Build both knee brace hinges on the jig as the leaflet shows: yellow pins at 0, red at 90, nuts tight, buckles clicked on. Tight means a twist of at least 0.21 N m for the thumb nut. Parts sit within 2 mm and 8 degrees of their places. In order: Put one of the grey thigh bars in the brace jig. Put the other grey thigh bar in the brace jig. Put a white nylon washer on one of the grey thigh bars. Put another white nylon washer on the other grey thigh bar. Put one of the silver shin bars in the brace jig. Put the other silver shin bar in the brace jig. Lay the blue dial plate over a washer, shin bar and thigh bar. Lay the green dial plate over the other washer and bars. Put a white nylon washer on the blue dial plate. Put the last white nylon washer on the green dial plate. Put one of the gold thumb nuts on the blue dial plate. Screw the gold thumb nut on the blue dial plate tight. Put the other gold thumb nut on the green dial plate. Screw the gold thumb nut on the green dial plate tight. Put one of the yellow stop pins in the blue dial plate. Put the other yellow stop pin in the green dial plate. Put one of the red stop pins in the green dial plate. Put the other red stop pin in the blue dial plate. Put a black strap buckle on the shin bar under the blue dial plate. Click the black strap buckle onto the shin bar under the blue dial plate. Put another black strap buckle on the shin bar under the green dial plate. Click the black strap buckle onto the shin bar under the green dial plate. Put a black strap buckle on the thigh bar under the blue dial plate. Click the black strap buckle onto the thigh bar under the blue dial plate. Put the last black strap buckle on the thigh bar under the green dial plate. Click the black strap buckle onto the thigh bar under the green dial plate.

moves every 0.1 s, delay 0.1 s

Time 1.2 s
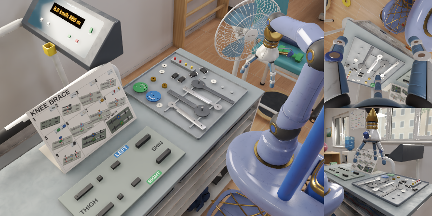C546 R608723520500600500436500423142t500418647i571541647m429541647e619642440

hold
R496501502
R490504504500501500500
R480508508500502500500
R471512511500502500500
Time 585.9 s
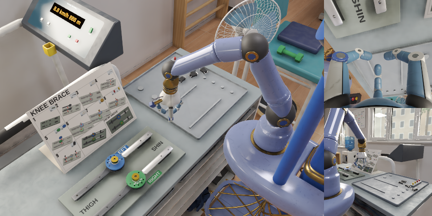C546 R510758488500600500490500600030t500477632i520512632m480511633e574652465

R513503536500491500500
R514503539500491500500
R513503540500491500500t500502499i497499498m503498498
R512502541501490500500t500501500i499500500m501499500
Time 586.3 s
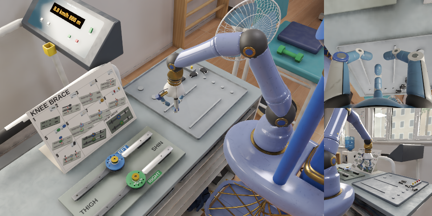C546 R515759504499600500478500598029t500478632i520511632m481511633e574652471

R512503541501490500500t500501500i497499499m502498499
R512504541500491500500t500500501i500500501m499500501
R513503541500491500500
R513502541501491500500m500500501
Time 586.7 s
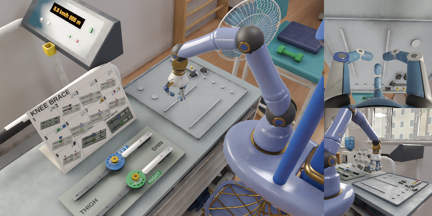C546 R520761522499600500464500593025t500479632i518510632m482510632e573655480

R514502540501491500500
R514503539500491500500m501500500
R514503540500491500500t500501500i499500500
R513503541501490500500
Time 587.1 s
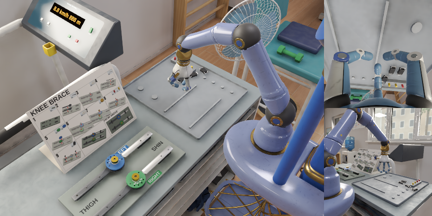C546 R526762540500600499451500587025t500479633i518510632m482510633e573658489

R512503540501491500500
R511503539501492500500
R511503536501492500500
R510504532501493500500
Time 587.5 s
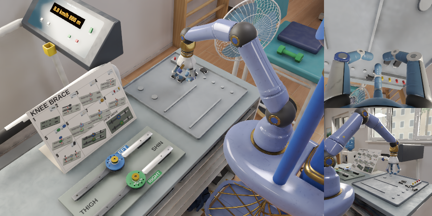C546 R531763558500600500439500579024t500480633i517510632m483510633e573663499

R510505529500495500500
R509506526500496500500
R508507525501496500500
R508506525501496500500
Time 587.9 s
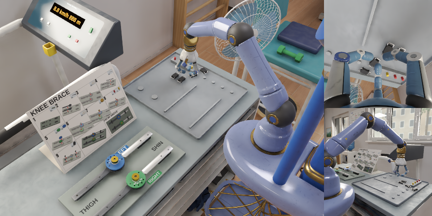C546 R535766571500600499433501574024t500480633i517510632m483510633e574669508

R507506525501496501500
R508507525500496501500
R508507525500496500500
R507507525501496500500
